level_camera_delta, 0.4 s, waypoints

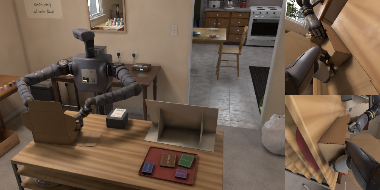R -683 920 1394, -7 76 -65, 99 0 -12, 3, tips 15 39 124, 22 57 125, 4 57 125, -13 56 121, -28 56 109. L -448 909 1370, -7 94 -33, 98 1 -19, 0, tips 18 -42 105, 19 -57 107, 6 -45 63, -10 -42 56, -22 -42 51. Base. Camera 945, -1 43 90, 100 3 0

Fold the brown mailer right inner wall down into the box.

R498517499499499500507t500496500i500504500m500504500r500504500l500504500 L499508497501500499500t503484489i504517490m500500500r500500500l501501501 B500500500
